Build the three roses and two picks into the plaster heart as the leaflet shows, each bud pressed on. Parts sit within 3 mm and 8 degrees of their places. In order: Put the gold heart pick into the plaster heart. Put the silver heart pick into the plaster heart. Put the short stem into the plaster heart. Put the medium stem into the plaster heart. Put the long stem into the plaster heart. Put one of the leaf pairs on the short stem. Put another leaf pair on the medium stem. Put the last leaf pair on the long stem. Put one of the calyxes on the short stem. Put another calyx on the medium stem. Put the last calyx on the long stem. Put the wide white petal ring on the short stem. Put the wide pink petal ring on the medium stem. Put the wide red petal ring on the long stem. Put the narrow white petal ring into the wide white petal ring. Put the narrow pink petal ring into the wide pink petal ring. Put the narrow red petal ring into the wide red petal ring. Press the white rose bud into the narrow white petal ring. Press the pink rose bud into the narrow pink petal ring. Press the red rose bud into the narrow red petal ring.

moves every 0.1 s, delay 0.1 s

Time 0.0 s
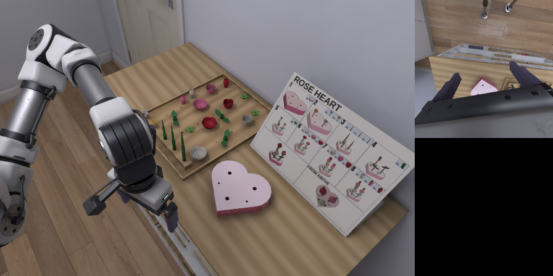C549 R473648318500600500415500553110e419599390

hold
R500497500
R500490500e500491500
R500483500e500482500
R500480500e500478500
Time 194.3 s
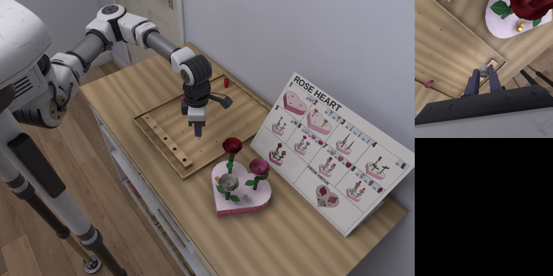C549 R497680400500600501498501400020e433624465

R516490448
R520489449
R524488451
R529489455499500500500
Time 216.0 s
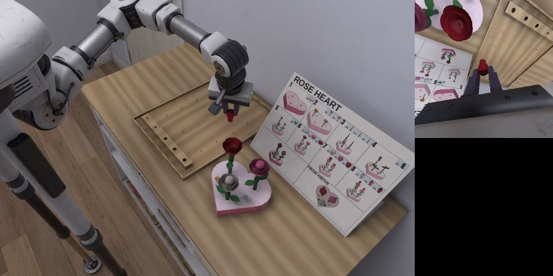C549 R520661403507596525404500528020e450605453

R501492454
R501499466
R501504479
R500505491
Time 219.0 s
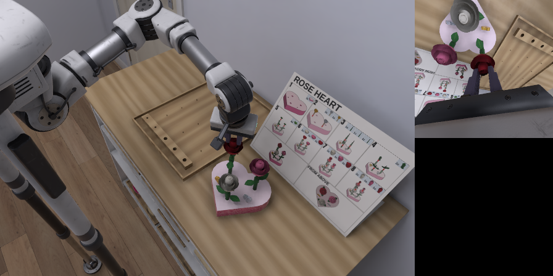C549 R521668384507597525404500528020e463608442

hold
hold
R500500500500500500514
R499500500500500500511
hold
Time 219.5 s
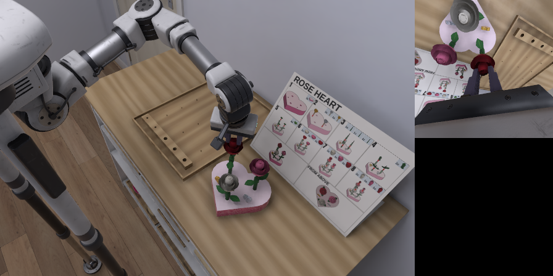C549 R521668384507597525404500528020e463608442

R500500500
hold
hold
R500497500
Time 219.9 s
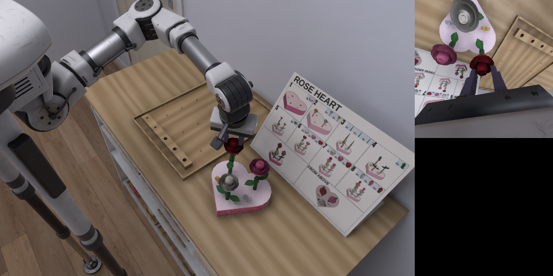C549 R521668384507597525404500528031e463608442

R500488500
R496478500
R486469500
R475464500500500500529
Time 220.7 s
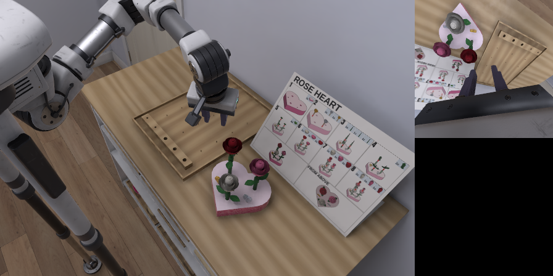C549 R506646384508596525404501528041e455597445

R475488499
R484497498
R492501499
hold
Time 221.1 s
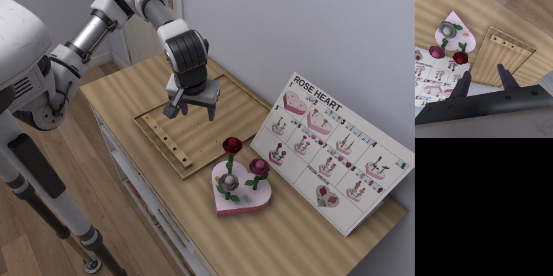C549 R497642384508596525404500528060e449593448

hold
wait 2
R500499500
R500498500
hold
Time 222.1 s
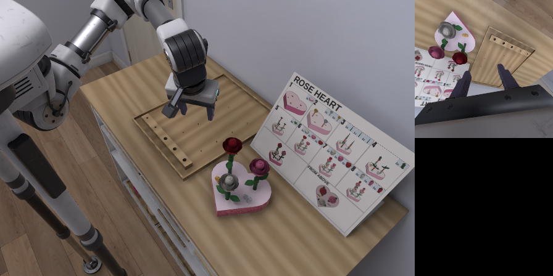C549 R496642383507597525404500528060e449593448

hold
hold
hold
hold
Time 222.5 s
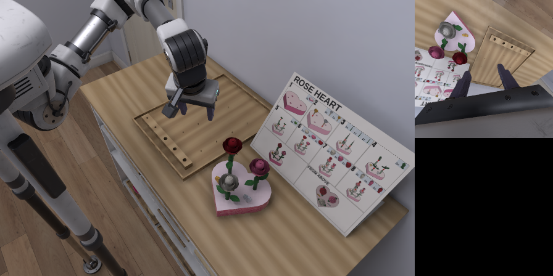C549 R496642383507597525404500528060e449593448

done
